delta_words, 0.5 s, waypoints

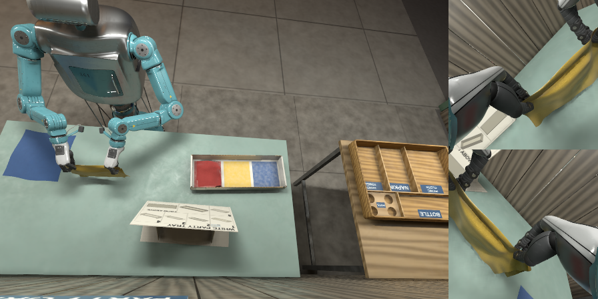R -555 1138 397, 3 98 -21, 14 -21 -97, 0, tips 15 32 124, 22 46 124, 4 46 125. L -370 1135 395, -3 98 -20, 15 20 97, 0, tips 16 -30 124, 20 -45 124, 4 -45 125. Base. Camera 2076, 11 90 42, 99 -13 0

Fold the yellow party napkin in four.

R left 1 down 9 away 23 tipaway 0t501507498i499496498m501499499 L down 10 away 23 tipaway 0 close 1t500493498i500504499m500501500
